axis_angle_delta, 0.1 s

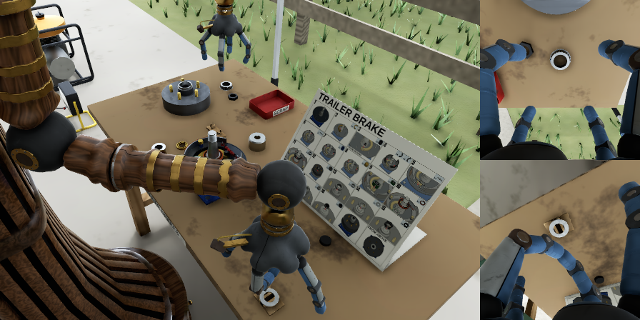R 322 -503 96, 0 0 -100, 94 33 0, 0, tips 0 -5 162, 116 0 177, 0 8 162, -115 0 177. L 792 343 136, 0 0 -100, -70 72 0, 146, tips 0 86 179, 79 0 179, 0 -79 179, -78 0 179. Base. Camera 22 -794 797, 45 60 -66, 81 -59 0

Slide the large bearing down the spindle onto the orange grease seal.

right position: 0.0 0.0 0.0; thumb: 0.0 1.3 -1.2; index: 0.0 0.0 0.0; middle: 0.0 -2.2 -1.9; ring: 0.0 0.0 0.0
left position: 0.0 0.0 0.0; gripper: 12.8; thumb: 0.0 -0.9 0.0; index: -1.2 0.0 0.0; middle: 0.0 1.1 0.0; ring: 1.2 0.0 0.0
base: 0.0 0.0 0.0
